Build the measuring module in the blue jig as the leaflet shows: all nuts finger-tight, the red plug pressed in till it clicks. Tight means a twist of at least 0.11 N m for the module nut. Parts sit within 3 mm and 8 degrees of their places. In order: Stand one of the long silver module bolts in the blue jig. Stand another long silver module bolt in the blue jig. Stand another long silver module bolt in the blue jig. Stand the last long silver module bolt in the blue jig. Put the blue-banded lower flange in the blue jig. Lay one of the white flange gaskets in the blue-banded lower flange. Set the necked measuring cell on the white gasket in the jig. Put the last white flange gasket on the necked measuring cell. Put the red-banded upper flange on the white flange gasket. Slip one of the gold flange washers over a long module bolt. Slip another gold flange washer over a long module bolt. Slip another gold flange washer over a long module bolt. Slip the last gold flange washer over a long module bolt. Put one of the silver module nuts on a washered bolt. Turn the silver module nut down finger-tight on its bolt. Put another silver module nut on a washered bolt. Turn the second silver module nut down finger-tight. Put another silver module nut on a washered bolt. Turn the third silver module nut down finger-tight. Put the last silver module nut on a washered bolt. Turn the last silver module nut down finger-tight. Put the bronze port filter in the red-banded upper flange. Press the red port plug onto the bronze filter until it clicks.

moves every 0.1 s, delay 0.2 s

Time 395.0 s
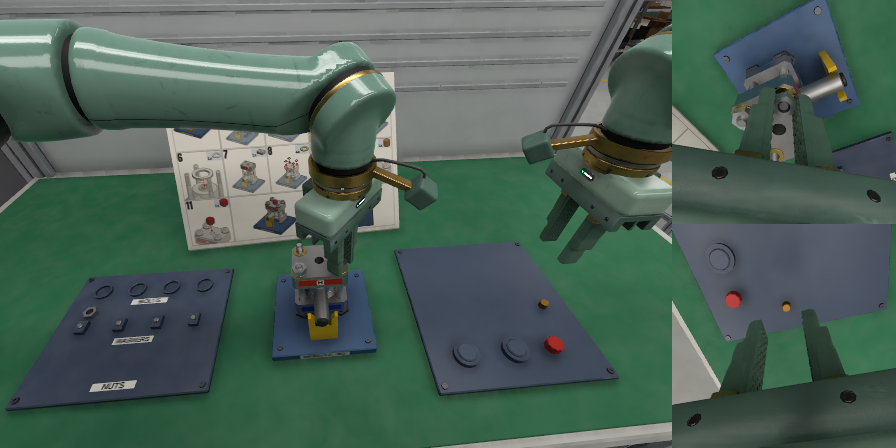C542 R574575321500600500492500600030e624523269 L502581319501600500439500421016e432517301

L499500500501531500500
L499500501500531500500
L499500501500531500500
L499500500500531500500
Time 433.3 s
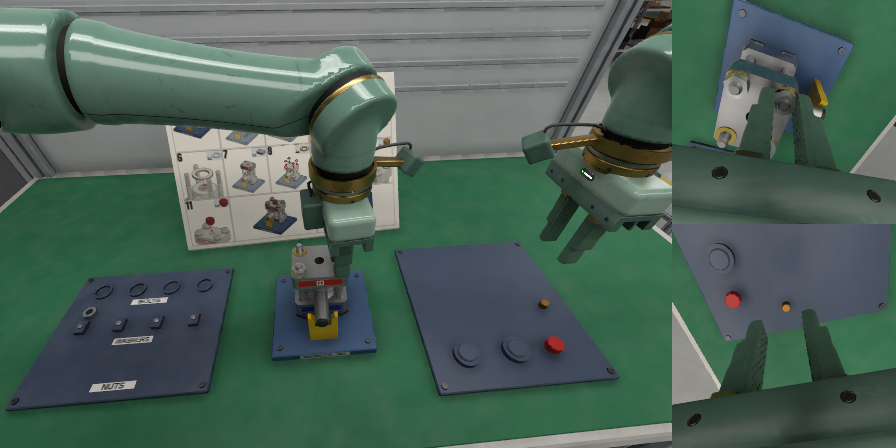C542 R574575321500600500492500600030e624523269 L502581319500600502511502401016e433514300

L500499499500540500500
L500499499500540500500
L500499499500540500500
L500499499500539500500
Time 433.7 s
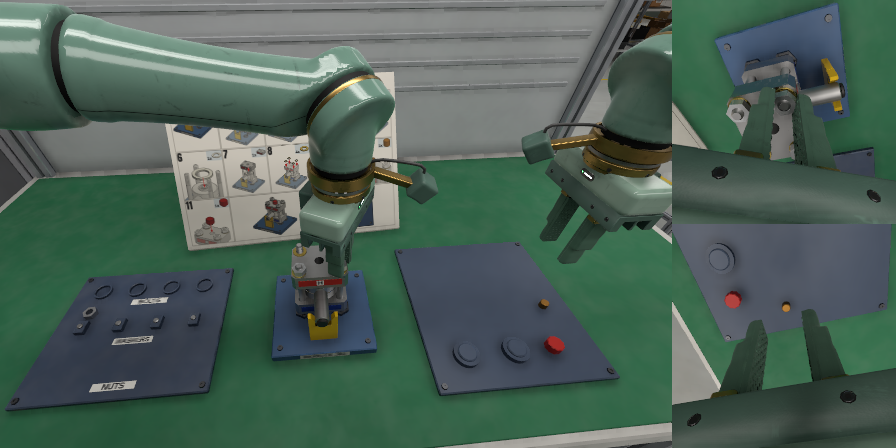C542 R574575321500600500492500600030e624523269 L502581319501600502453502412016e433513300

L499499499500540500500
L499499500499540500500
L500499500499540500500
L500499499500540500500
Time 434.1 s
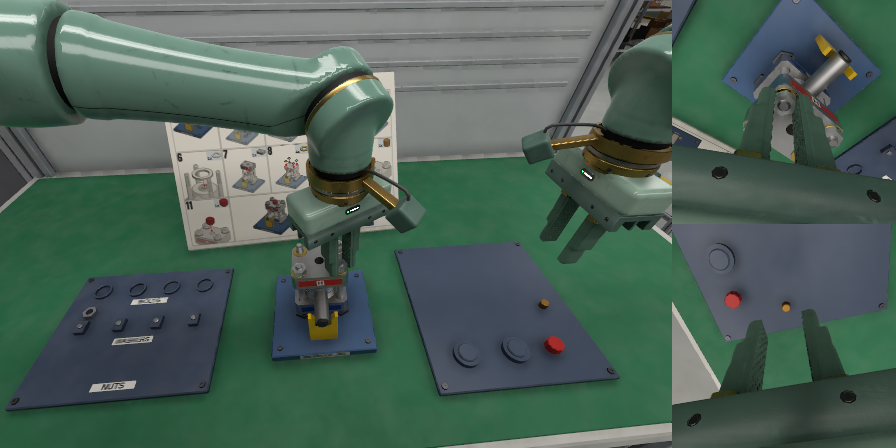C542 R574575321500600500492500600030e624523269 L501581319502600501412502453016e432513300

L499499499501540500500
L499499499500533500500
L500499500500518500500
hold
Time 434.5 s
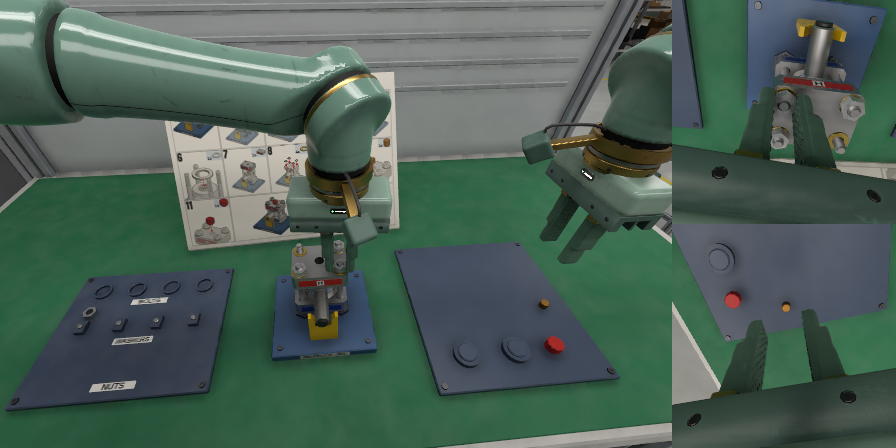C542 R574575321500600500492500600030e624523269 L501581319502600500401502511016e432512299

hold
L500499499500500500515
L500499499500500500510
hold
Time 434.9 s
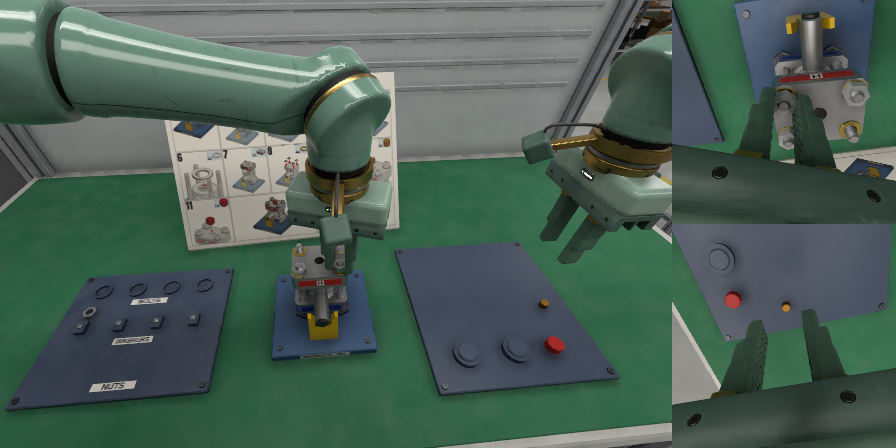C542 R574575321500600500492500600030e624523269 L502581320502600499404502527016e433512299

L500500500
hold
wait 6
L500499499500495500500
L500499499500483500500
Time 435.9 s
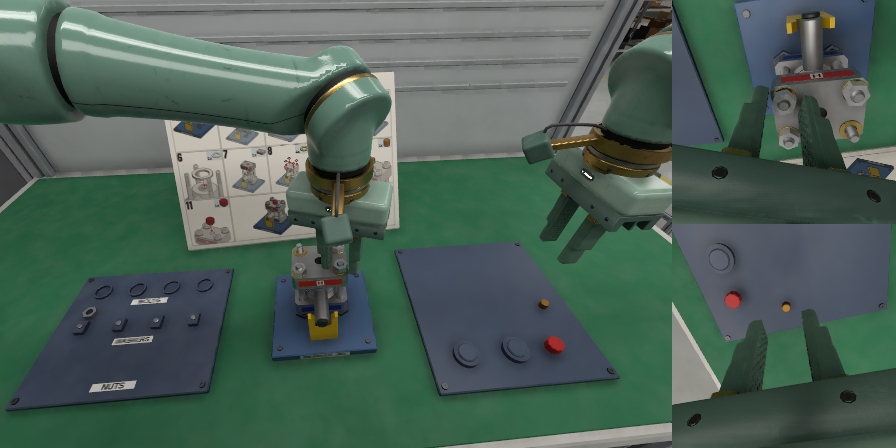C542 R574575321500600500492500600030e624523269 L502581320502600499404502527026e433512299

L499500499500473500500
L499500499500470500500
L500499500500469500500
L501499500500469500500
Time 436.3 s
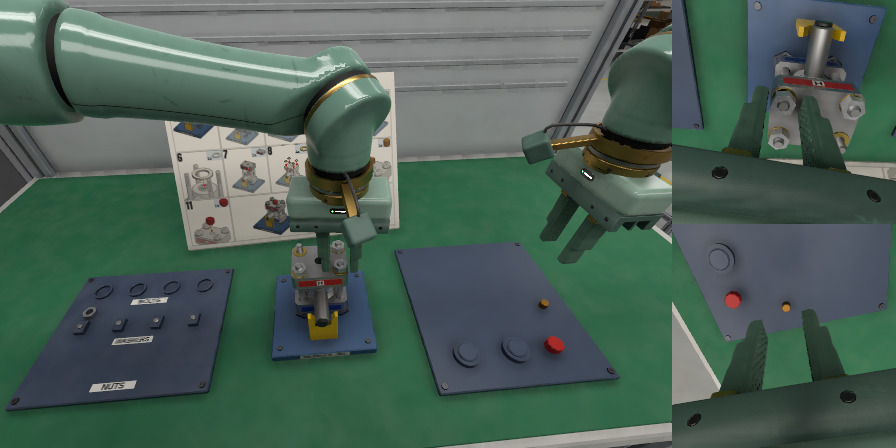C542 R574575321500600500492500600030e624523269 L501582319502600500400502499026e433512299

L500500499500469500500
L500500499500469500500
L500499500500469500500
L500499500500469500500
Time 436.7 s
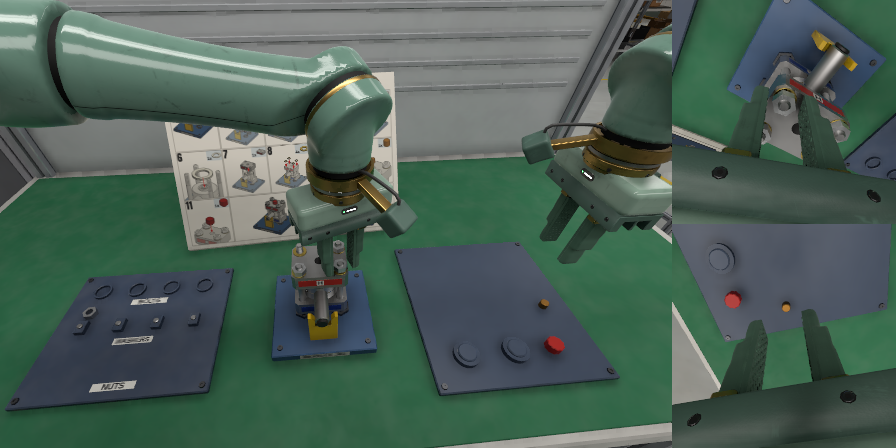C542 R574575321500600500492500600030e624523269 L501582319502600501411502454026e433513300

L499500499500469500500
L499500499500469500500
L499500499500470500500
L500499499500470500500
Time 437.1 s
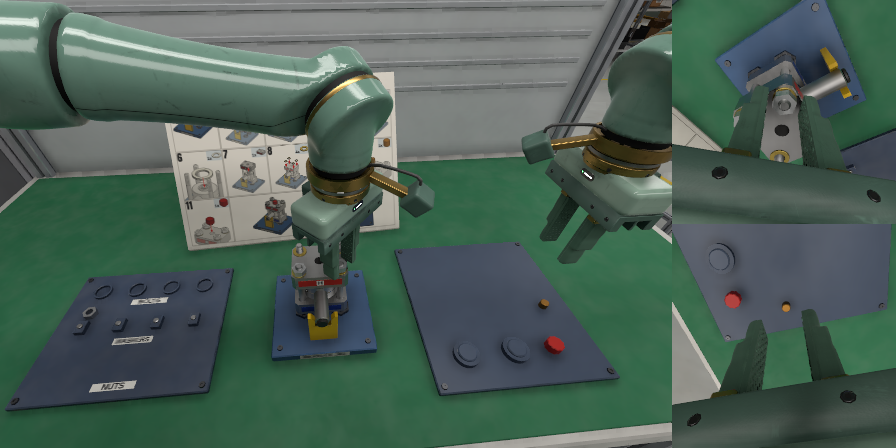C542 R574575321500600500492500600030e624523269 L501581319501600501441502419026e433513300

L500499499500469500500
L500500500500469501500
L500500500500469501500
L500499500501469500500
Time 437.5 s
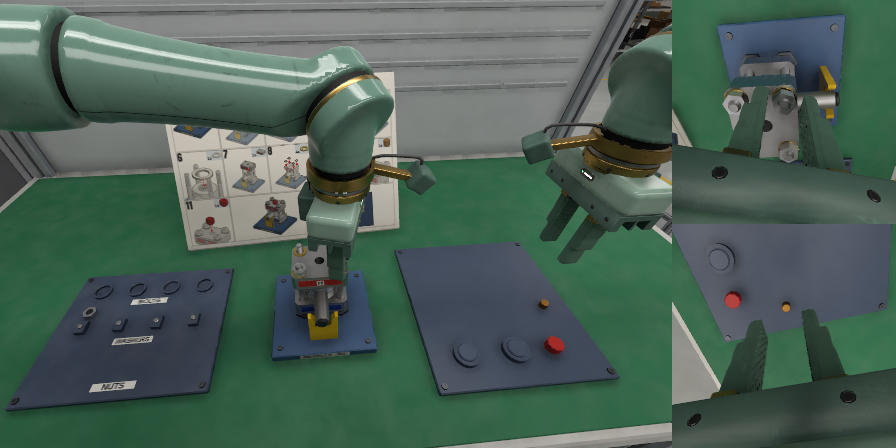C542 R574575321500600500492500600030e624523269 L501581319500600502484502401026e433514300

L500499499501469500500
L500499499500469500500
L500500500500469500500
L500500500500469500500
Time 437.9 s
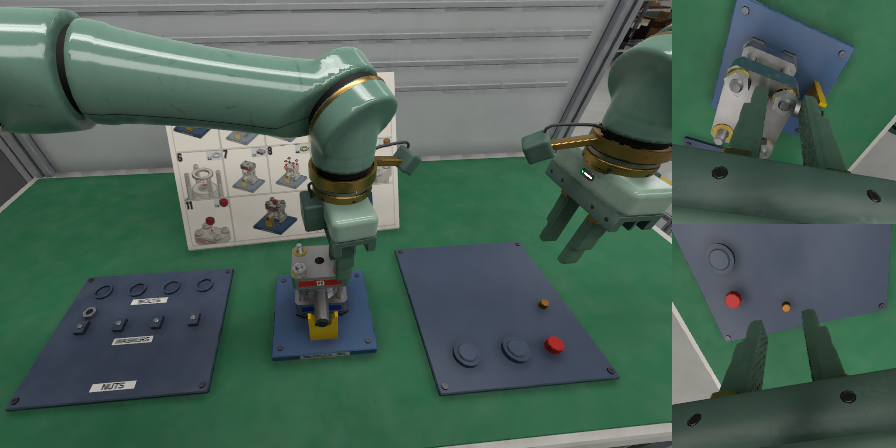C542 R574575321500600500492500600030e624523269 L502581319499600502530502404026e433514300

L500500499500470500500
L500499499500470500500
L499499499500469500500
L499500499500469500500
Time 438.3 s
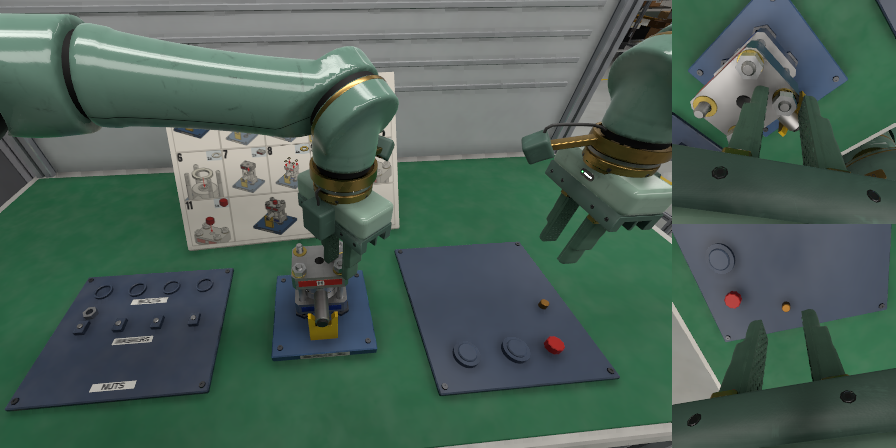C542 R574575321500600500492500600030e624523269 L502582319498600501569502428026e433515301

L500500499500469500500
L500499499500474500500
L500499499500486500500
hold
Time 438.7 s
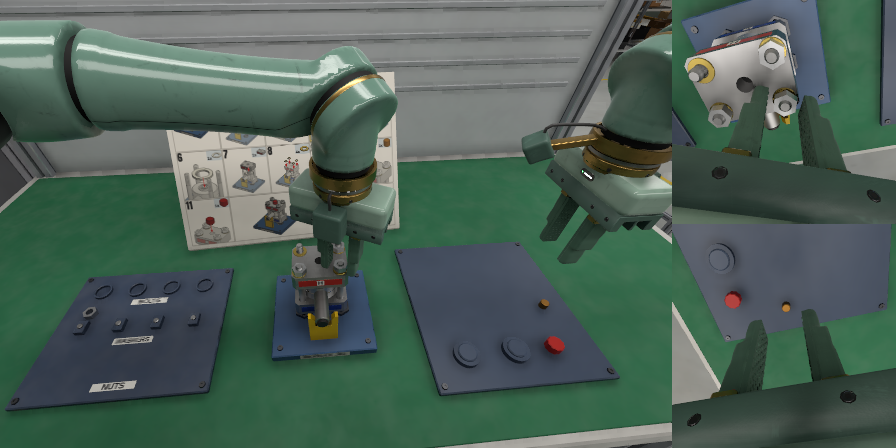C542 R574575321500600500492500600030e624523269 L502581319498600500594502466026e433517301

hold
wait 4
L500500500500500500495
hold
hold
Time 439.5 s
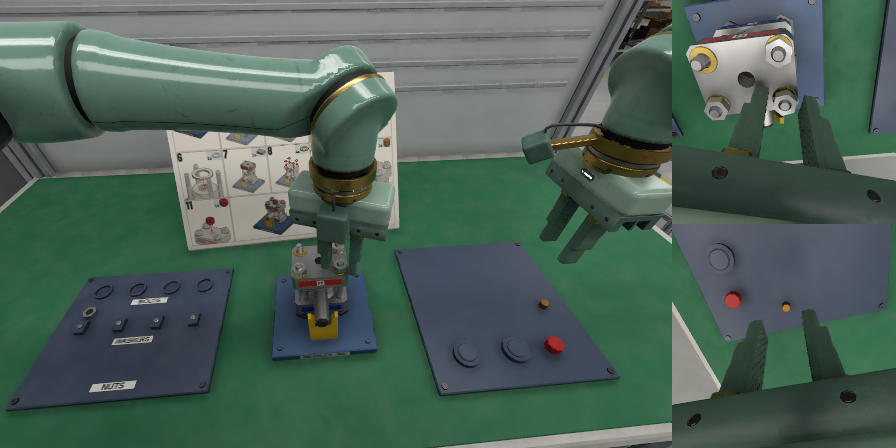C542 R574575321500600500492500600030e624523269 L502581319498600500596502473026e433517301

L499499499500500500495
hold
L499499499500500500495
hold
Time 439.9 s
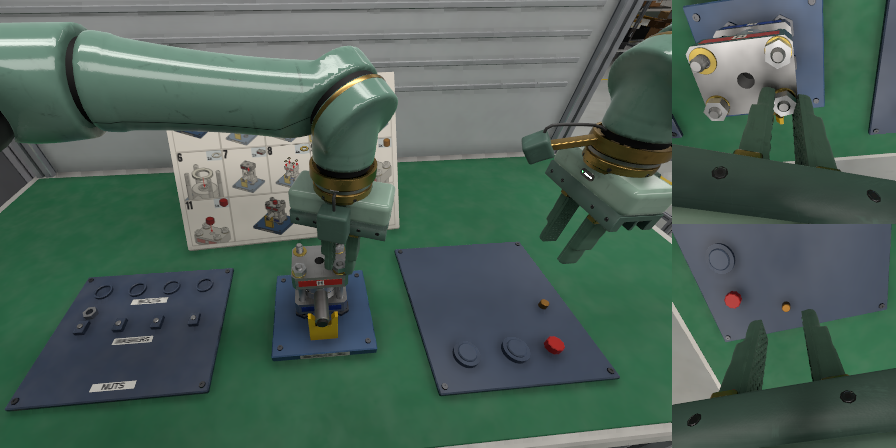C542 R574575321500600500492500600030e624523269 L502582319498600500596502473017e433517301

L500499499500500500495
L500499499500500500504
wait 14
L500499499500506500500
L500499500500521500500
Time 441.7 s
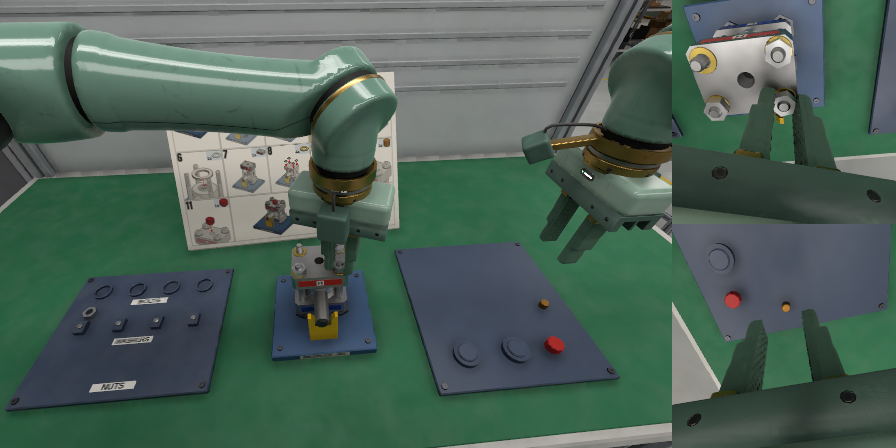C542 R574575321500600500492500600030e624523269 L502582319498600500596502473016e433517301

L500499500500534500500
L499499499501539500500
L499499499501540500500
L499499500500540500500
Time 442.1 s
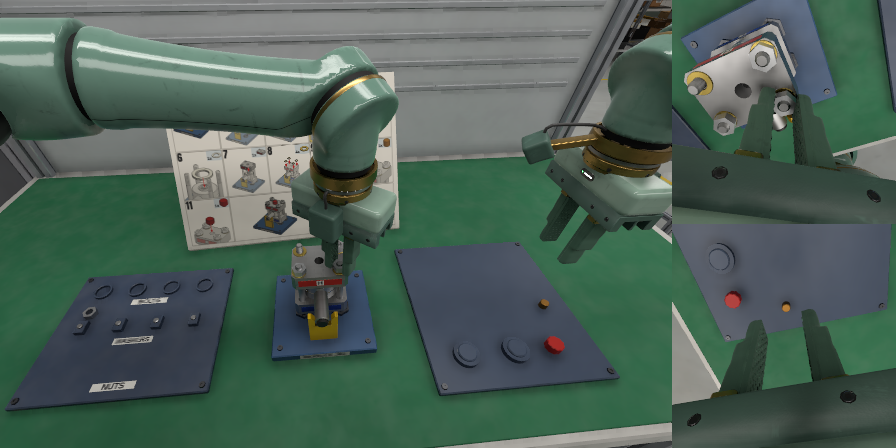C542 R574575321500600500492500600030e624523269 L502582319498600501581502441016e433516301

L500499500500540500500
L500499500500540500500
L499499500500540500500
L499499500500540500500
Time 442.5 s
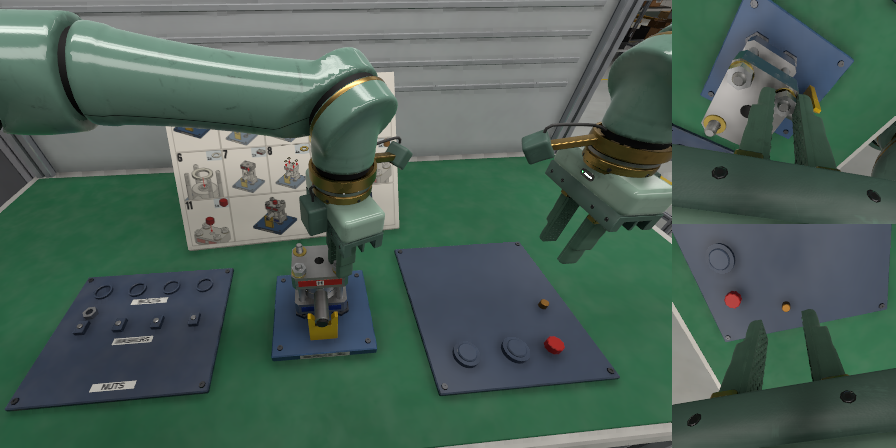C542 R574575321500600500492500600030e624523269 L502582319499600502533502406016e433515300

L500499499500540500500
L500499499500540500500
L500499499500540500500
L500499499500539500500
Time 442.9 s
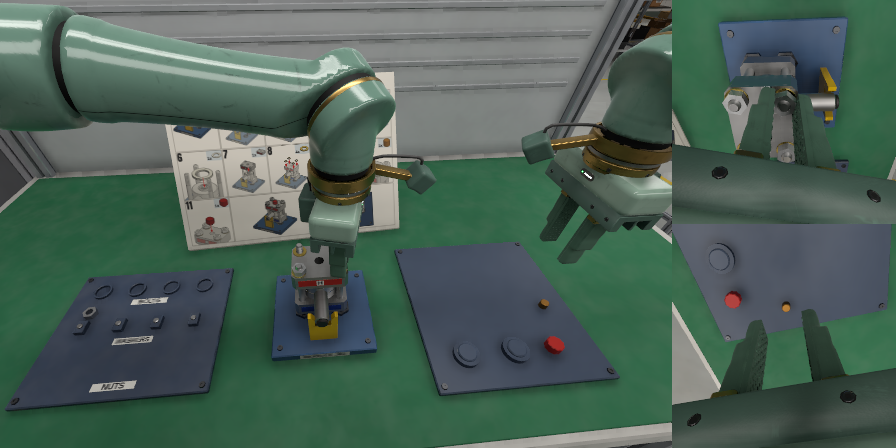C542 R574575321500600500492500600030e624523269 L502582319500600502474502403016e433514300

L500499499500539500500
L499499499500540500500
L499499499499540500500
L500499499499540500500
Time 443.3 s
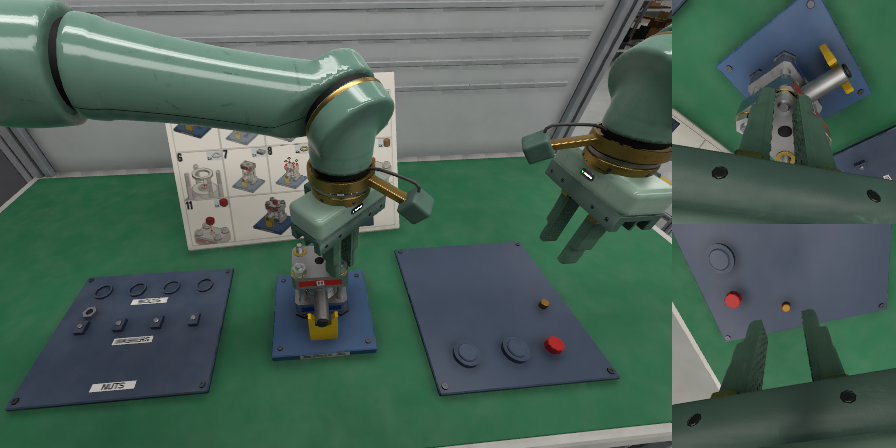C542 R574575321500600500492500600030e624523269 L502582319502600502425503434016e433513300

L500499499500540500500
L500499499500540500500
L500499500500540500500
L500499500500534500500
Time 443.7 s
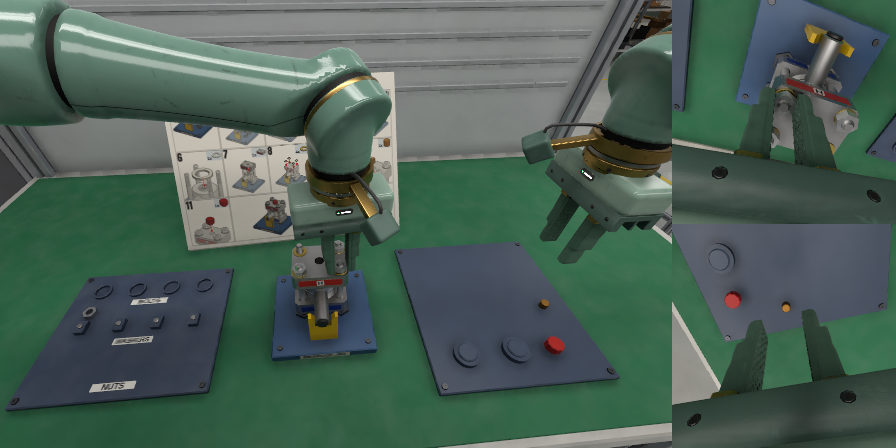C542 R574575321500600500492500600030e624523269 L501582319502600500401502488016e433512299

L499499499500518500500
L499499499500505500500
hold
L500499499500500500500
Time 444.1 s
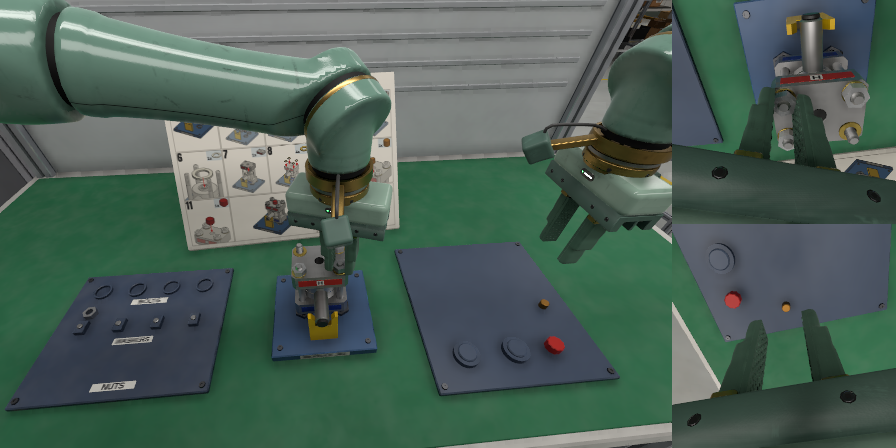C542 R574575321500600500492500600030e624523269 L502582319502600499404502527016e433512299

L500499499500500500515
L500499499500500500510
hold
hold
hold
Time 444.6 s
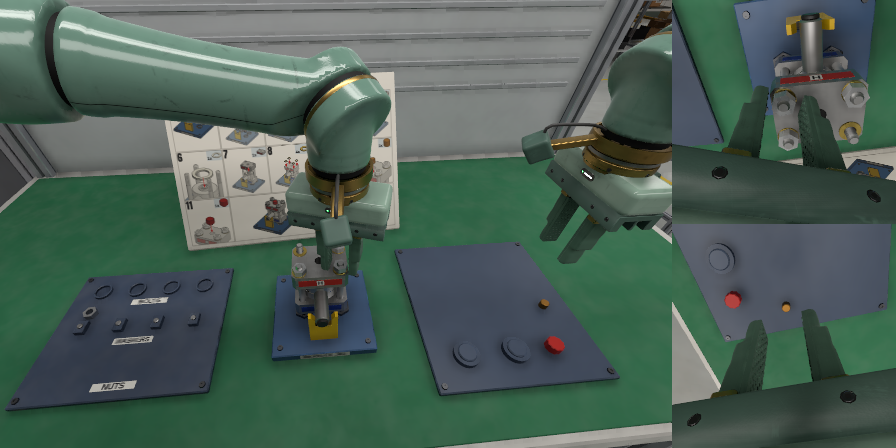C542 R574575321500600500492500600030e624523269 L502582319502600499404502527026e433512299

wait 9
L499500500500495500500
L499500500500483500500
L500500500500473500500
L500499499500470500500
L500499499500469500500
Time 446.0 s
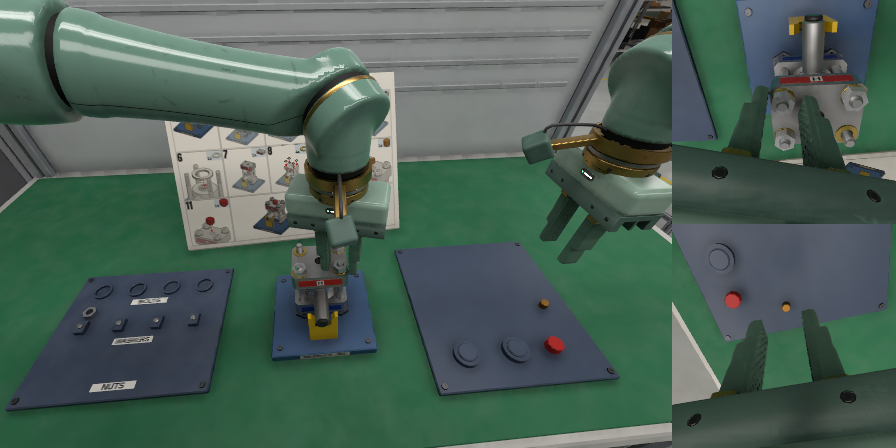C542 R574575321500600500492500600030e624523269 L501582319502600500401502516026e432512299

L500499500500469500500
L500500500500469500500
L500500499500469500500
L500499499500469500500
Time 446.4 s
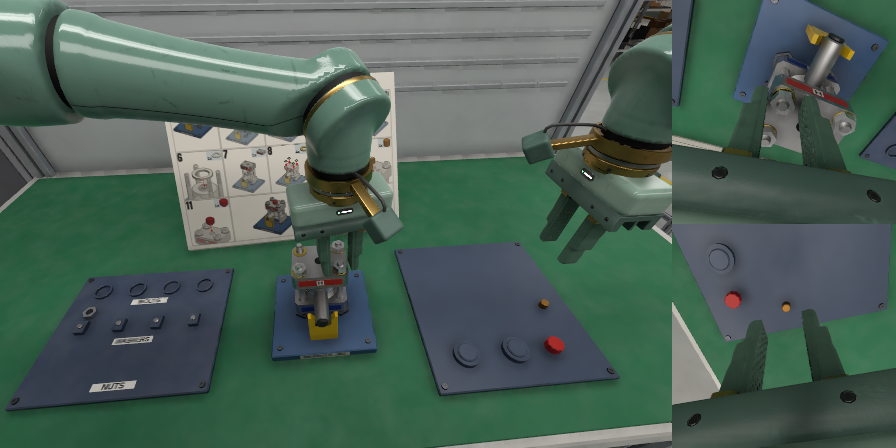C542 R574575321500600500492500600030e624523269 L501582319502600500405502470026e433512300

L500499499500469500500
L500500499500469500500
L500500499500470500500
L500499500500470500500
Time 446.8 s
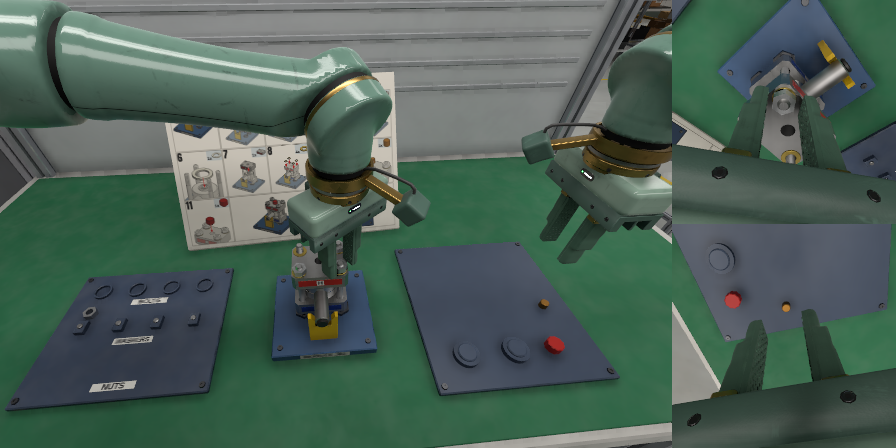C542 R574575321500600500492500600030e624523269 L501582319502600501428502430026e433513300

L500499500500469500500
L500500499500469500500
L500500499500469501500
L499500500500469501500
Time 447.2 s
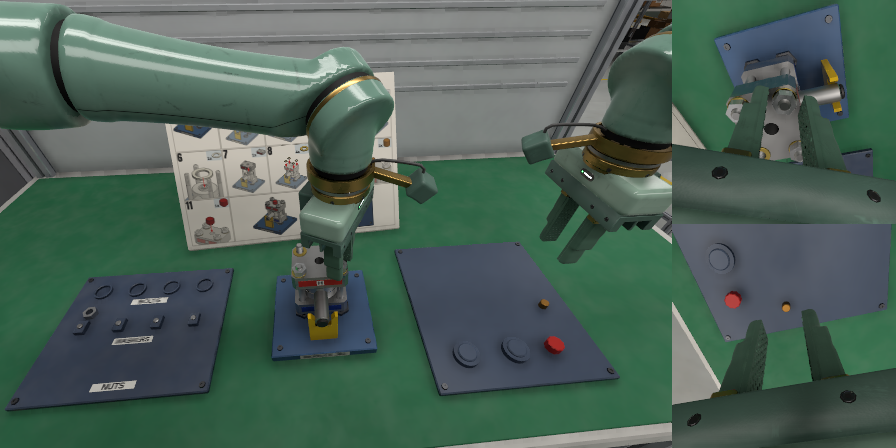C542 R574575321500600500492500600030e624523269 L502582319501600502467502406026e433513300

L499499500501469500500
L500499500501469500500
L500499499500469500500
L500500499500469500500
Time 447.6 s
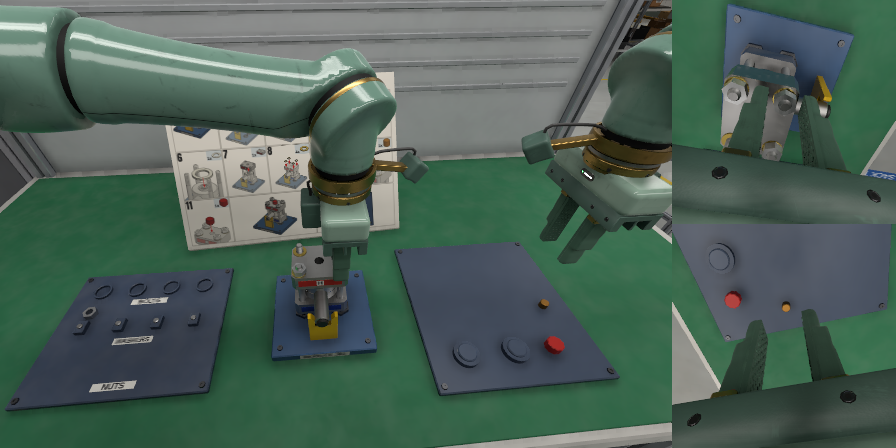C542 R574575321500600500492500600030e624523269 L502582319499600502513502401026e433514300

L500500500500469500500
L500499500500469500500
L500499499500470500500
L500500499500470500500
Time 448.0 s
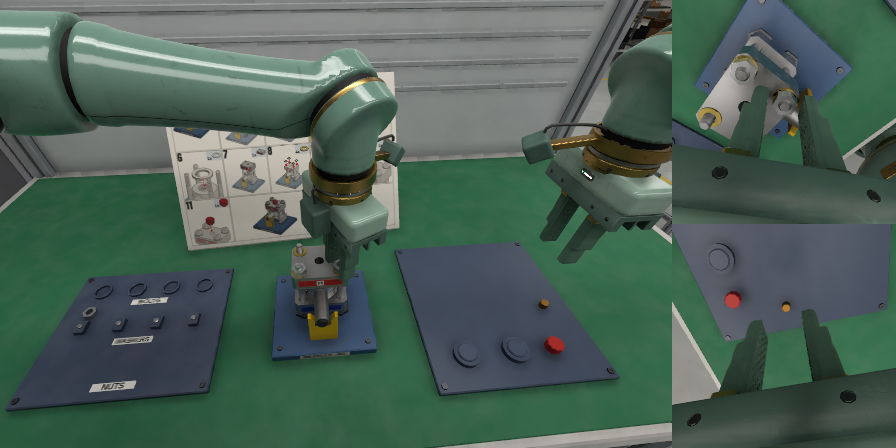C542 R574575321500600500492500600030e624523269 L502582319498600501556502417026e433515300

L499500499500469500500
L499499499500469500500
L500499499500474500500
L500500499500486500500
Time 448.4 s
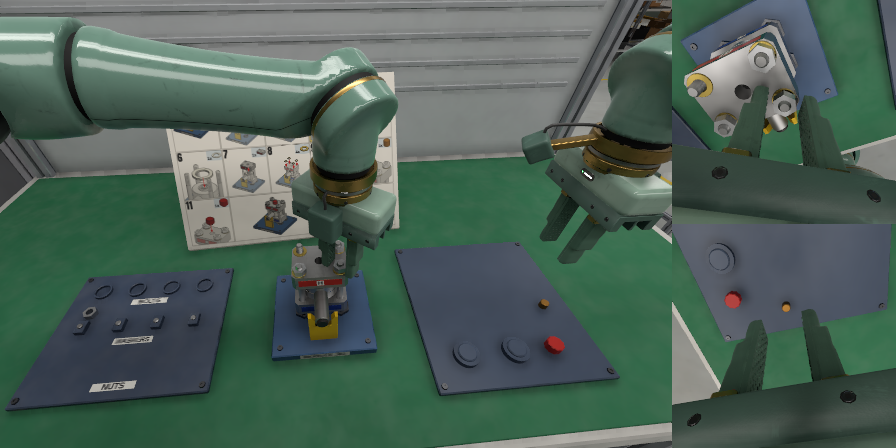C542 R574575321500600500492500600030e624523269 L502582319498600500587502451026e433516301

L500500499
hold
hold
hold
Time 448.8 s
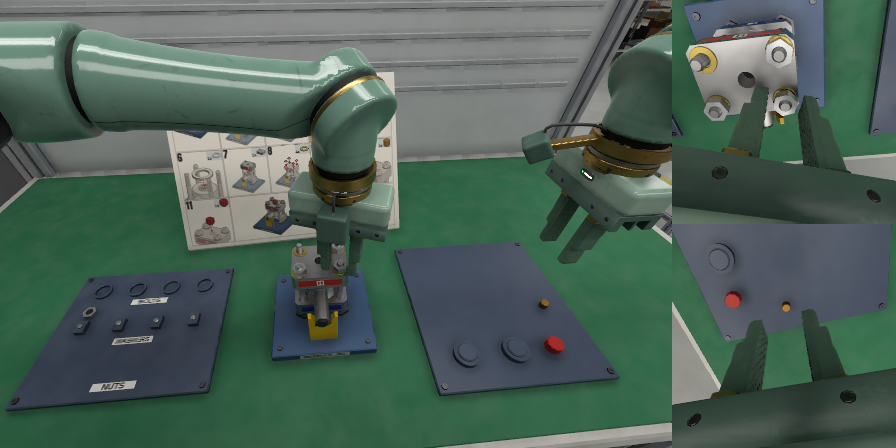C542 R574575321500600500492500600030e624523269 L502582319498600500596502473026e433517301

hold
hold
L500499500500500500495
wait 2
L500500499501500500495
hold
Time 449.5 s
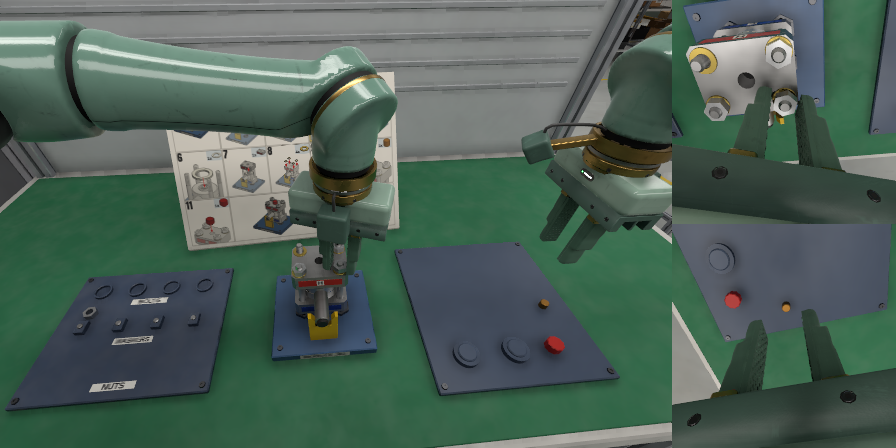C542 R574575321500600500492500600030e624523269 L502582319498600500596502473021e433517301

L499500499500500500495
hold
L500500499500500500495
L500500499500500500504
hold
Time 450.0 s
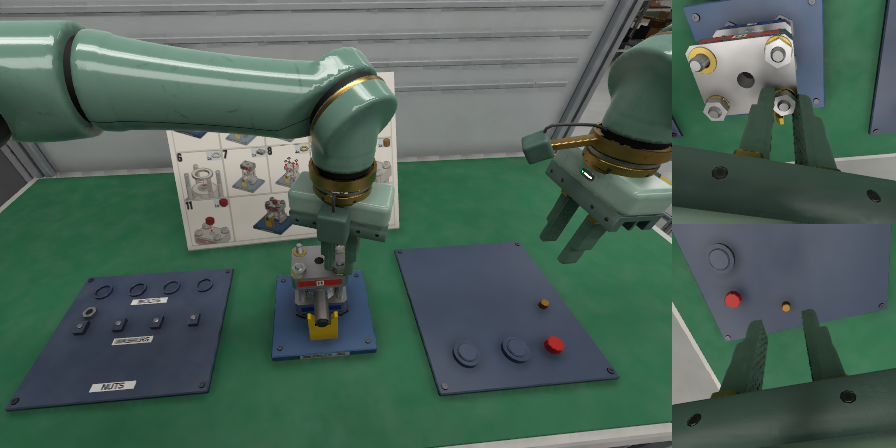C542 R574575321500600500492500600030e624523269 L502582319498600500596502473016e433517301

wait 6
L500499500
hold
hold
hold
hold
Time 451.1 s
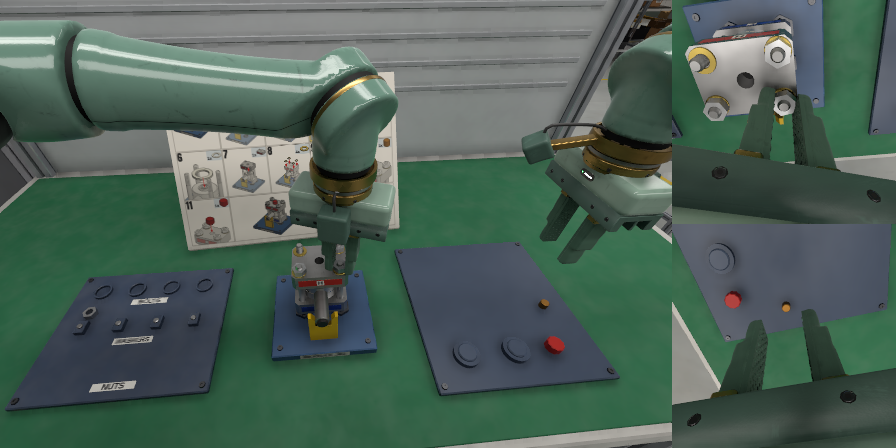C542 R574574321500600500492500600030e624523269 L502582319498600500596502473016e433517301

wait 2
L499499499500506500500
L500499499500521500500
L500499499500534500500
L500499499500539500500
L499499499500540500500
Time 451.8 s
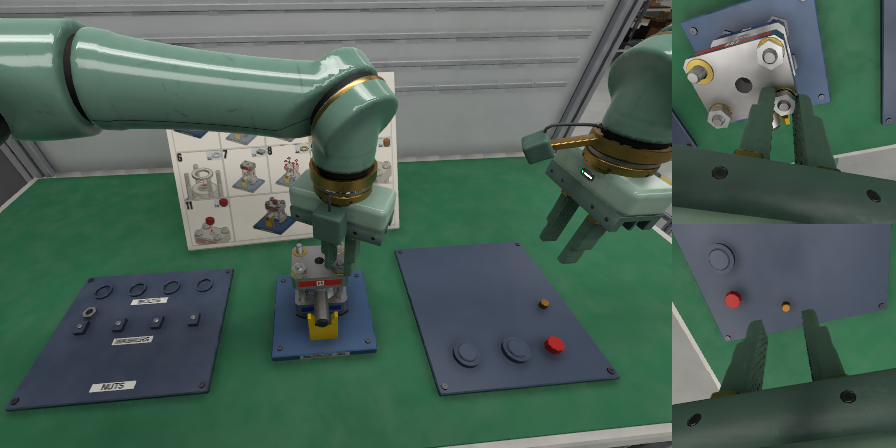C542 R574575321500600500492500600030e624523269 L502582319498600501589502454016e433516301

L499499499500540500500
L500499499500540500500
L500499499500540500500
L500499499500540500500
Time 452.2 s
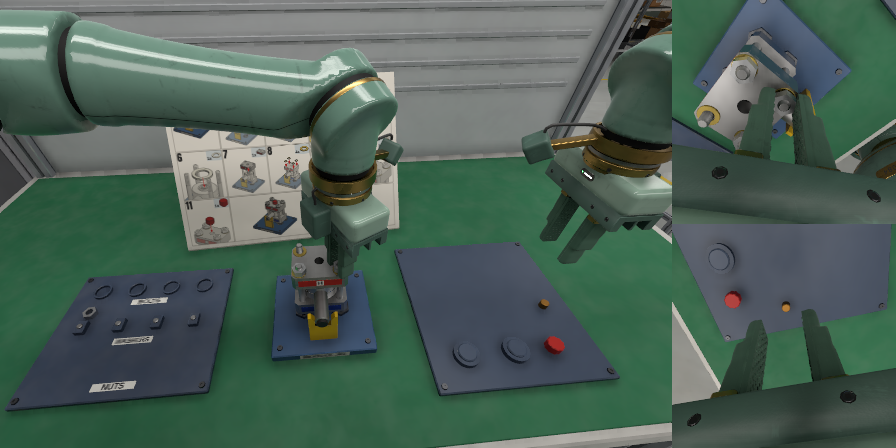C542 R574575321500600500492500600030e624523269 L502582319499600502547502412016e433515300

L499499499500540500500
L499499499500540500500
L499499499499540500500
L500499499499540500500
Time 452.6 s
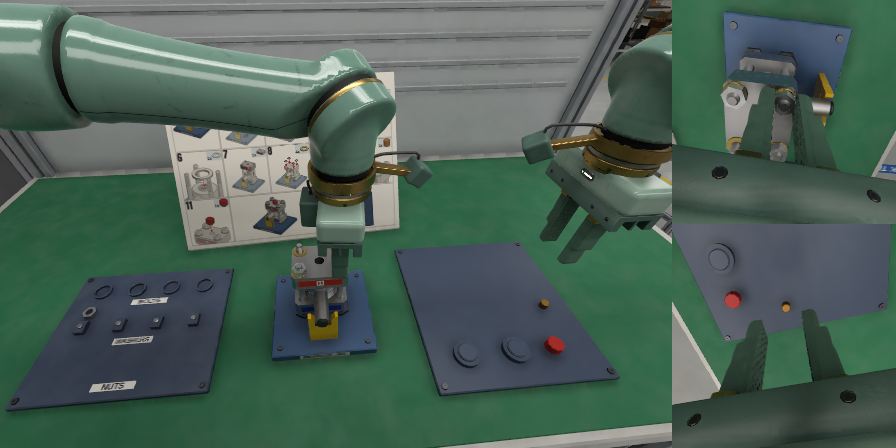C542 R574575321500600500492500600030e624523269 L502582319500600503489503401016e433514300

L500499499500540500500
L500499499500540500500
L499499499500539500500
L499499499500539500500
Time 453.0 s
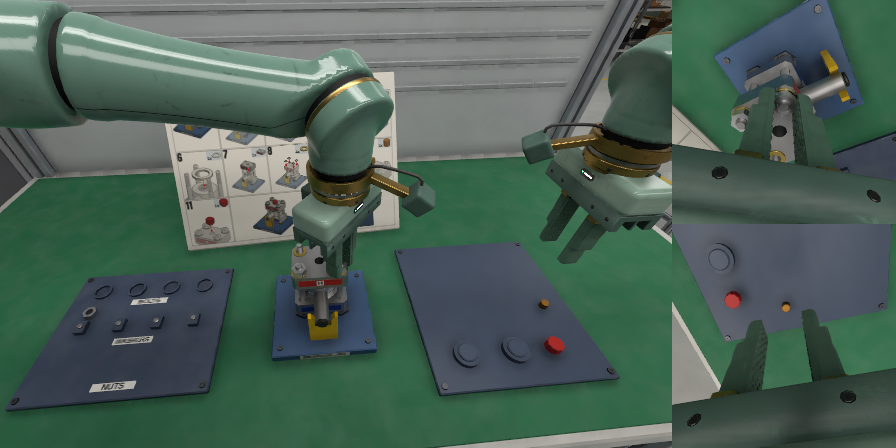C542 R574575321500600500492500600030e624523269 L501582319501600502435502424016e433513300

L500499499500540500500
L500499499500540500500
L500499499500540500500
L500499499500540500500
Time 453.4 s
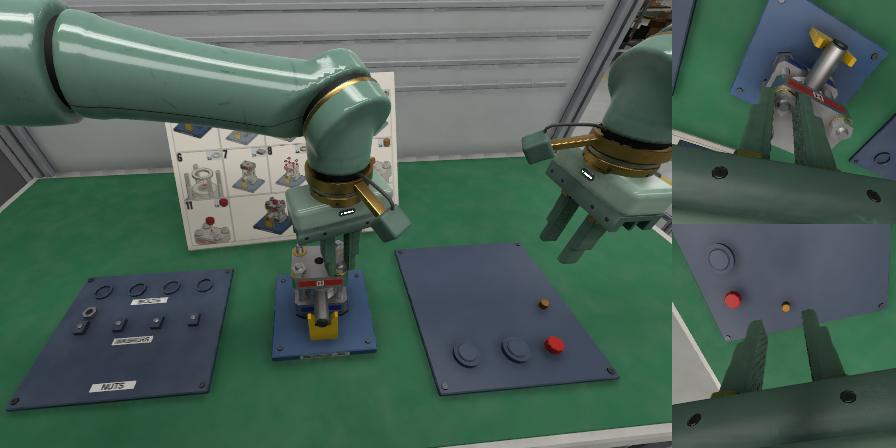C542 R574575321500600500492500600030e624523269 L501582319502600501404503474016e432512299

L500499499500534500500
L499499499500519500500
hold
hold
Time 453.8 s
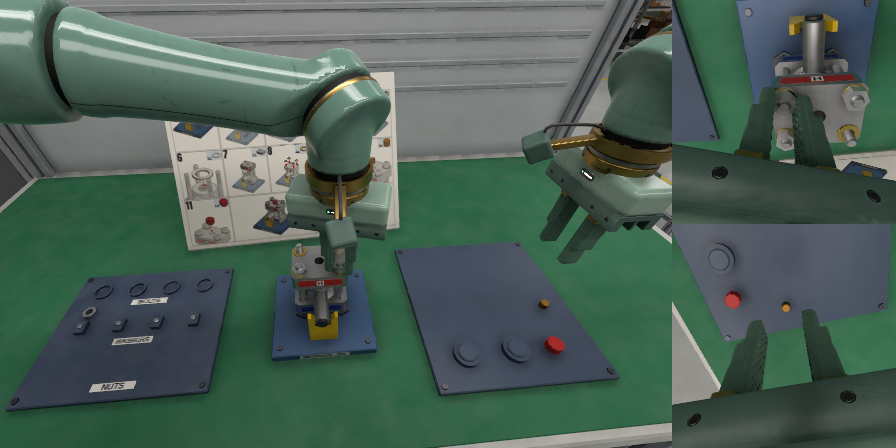C542 R574575321500600500492500600030e624523269 L502582319502600500403502525016e433512299

L500499499500500500515
L500499499500500500510
hold
hold
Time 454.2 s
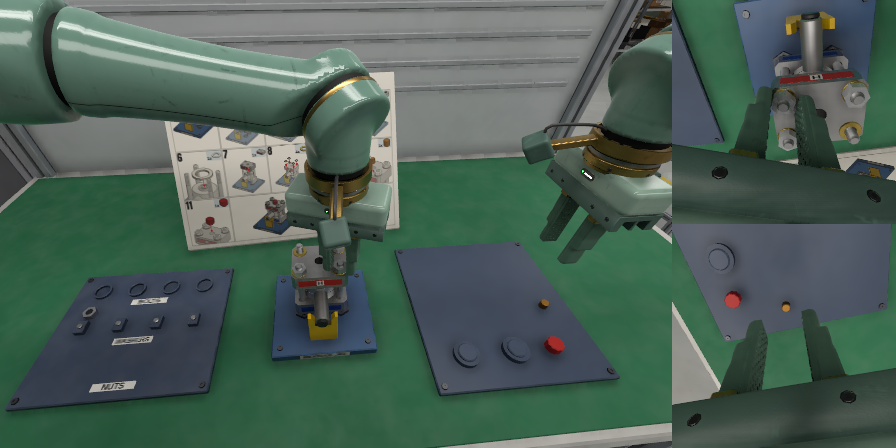C542 R574575321500600500492500600030e624523269 L502582319503600500404503527030e432512299

L500500500
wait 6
L499499499500500500495
hold
L500500500500500500495
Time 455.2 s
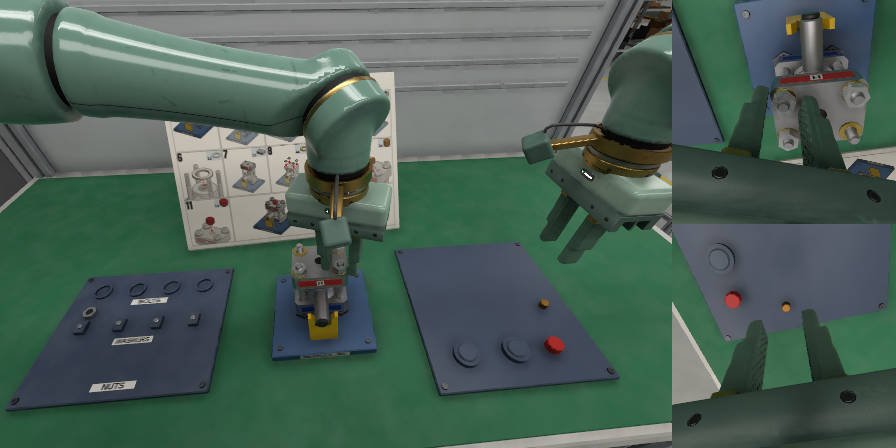C542 R574575321500600500492500600030e624523269 L502582319503600500404503527026e433512299

hold
L500500500500500500495
hold
L499500499500500500495
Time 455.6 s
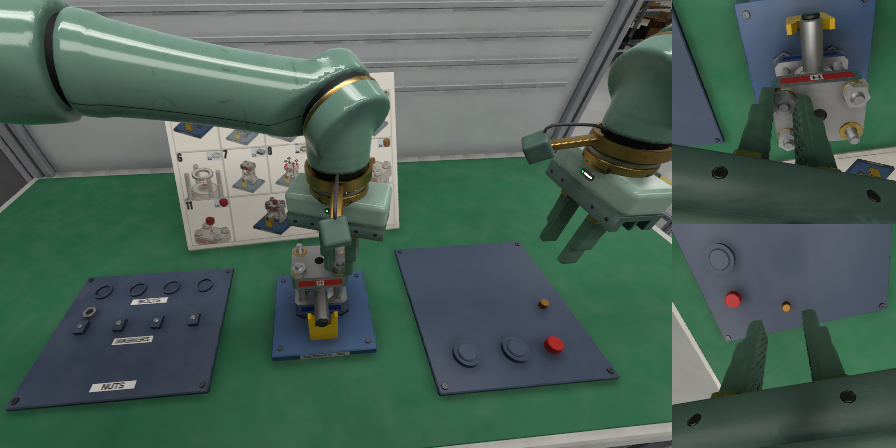C542 R574575321500600500492500600030e624523269 L502582319503600500404503527017e433512299

L499500499500500500504
hold
hold
L500500500
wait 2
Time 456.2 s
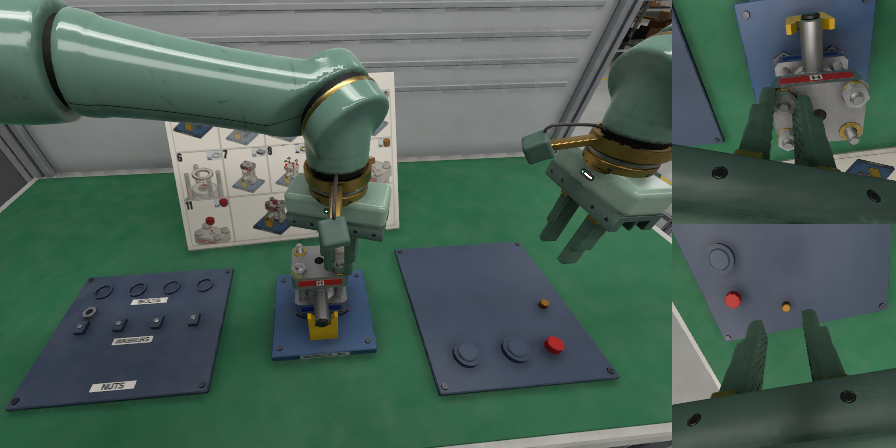C542 R574575321500600500492500600030e624523269 L501582319503600500404503527016e432512299

hold
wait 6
L500500500500500500515
L500500500500500500510
L500499499
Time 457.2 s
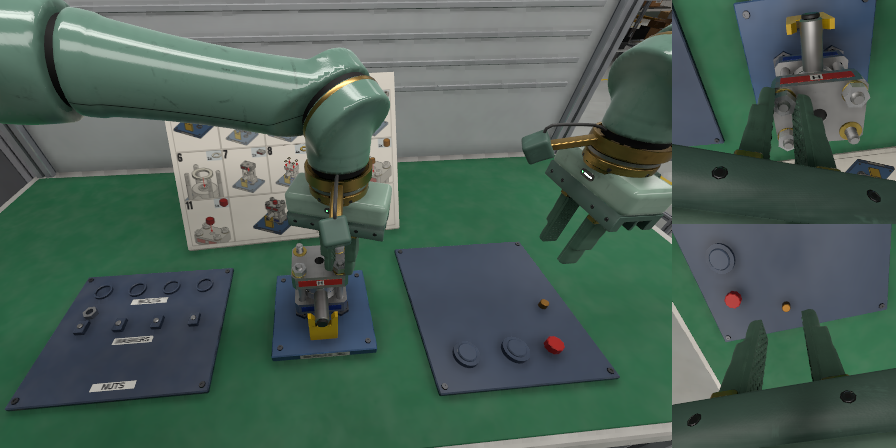C542 R574575321500600500492500600030e624523269 L502582319503600499404503527018e433512299

hold
hold
hold
hold
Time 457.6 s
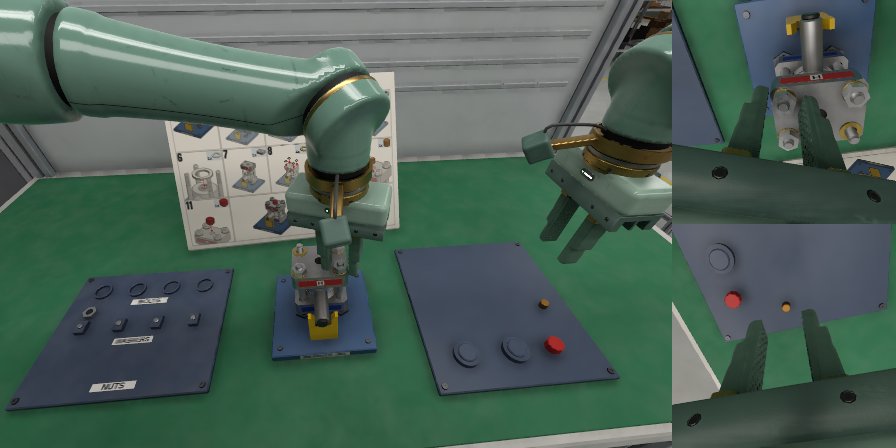C542 R574575321500600500492500600030e624523269 L502582319503600499404503527026e433512299

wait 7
L500500500500495500500
L500500500500483500500
L500500499500473500500
L499499499500470500500
L499499499499469500500
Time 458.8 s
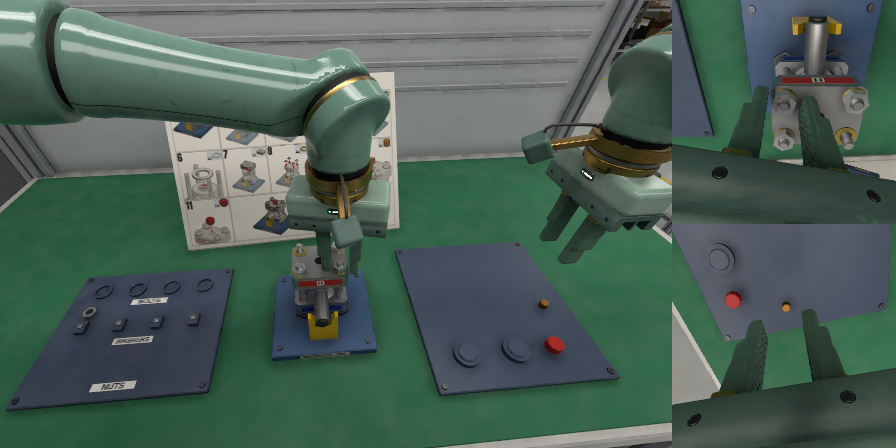C542 R574575321500600500492500600030e624523269 L502582319503600500401503511026e433512299

L500499499499469500500
L500500500500469500500
L500500500500469500500
L500499499500469500500
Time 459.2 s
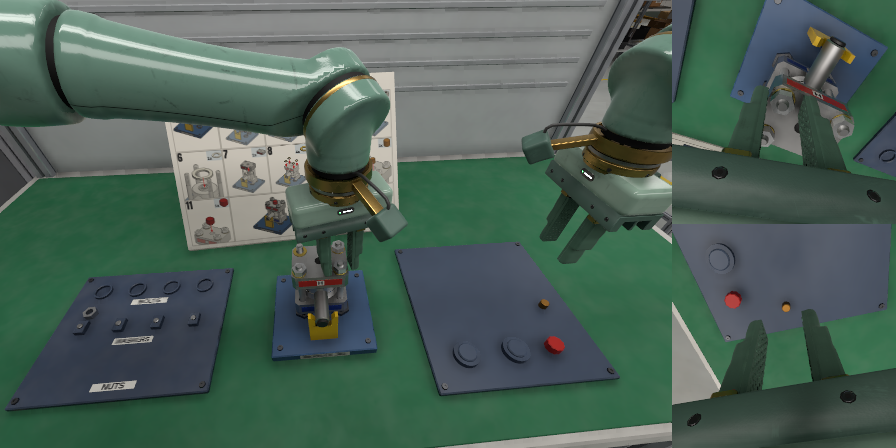C542 R574575321500600500492500600030e624523269 L501582319503600500406502465026e432512300

L500499499500469500500
L500500500499470500500
L500500500499470500500
L500500499500469500500
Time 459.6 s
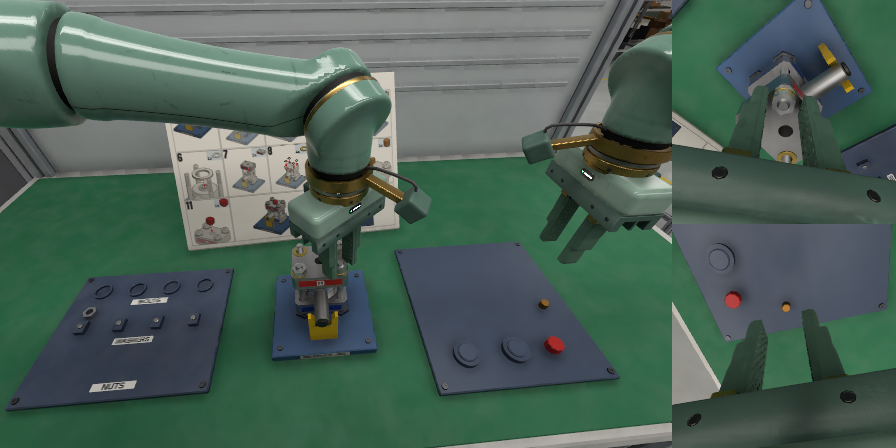C542 R574575321500600500492500600030e624523269 L501582319502600501432502427026e432513300

L500499499500469500500
L500499499500469500500
L500500500500469500500
L500500499499469500500
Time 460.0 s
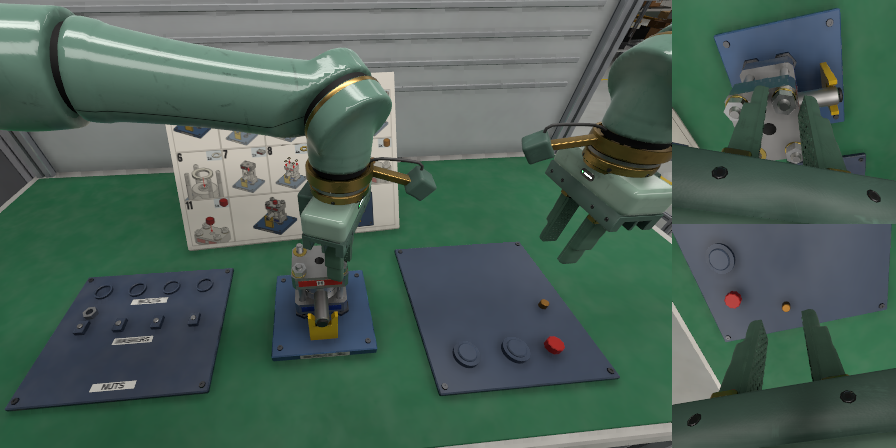C542 R574575321500600500492500600030e624523269 L502582319502600501472501404026e432514300

L500499499499469500500
L499499500500469500500
L499499500500469500500
L500500499500469500500
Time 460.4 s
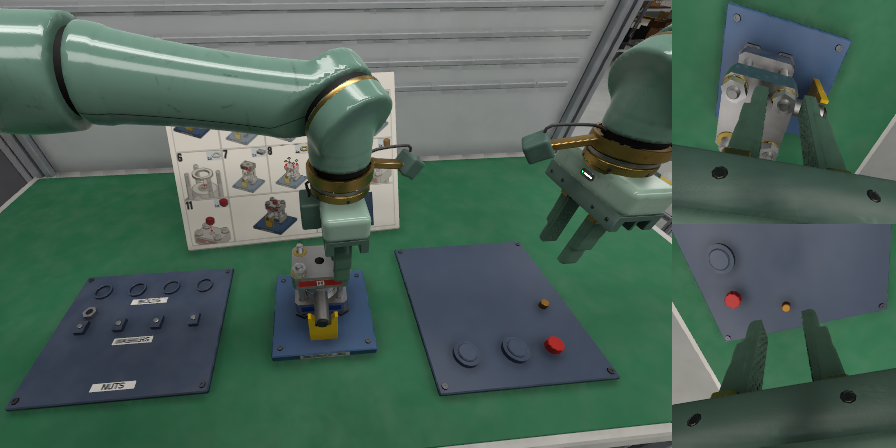C542 R574575321500600500492500600030e624523269 L502582319501600501518500402026e432514300

L500500499500469500500
L500500499500470500500
L500499499500470500500
L500499499499469500500
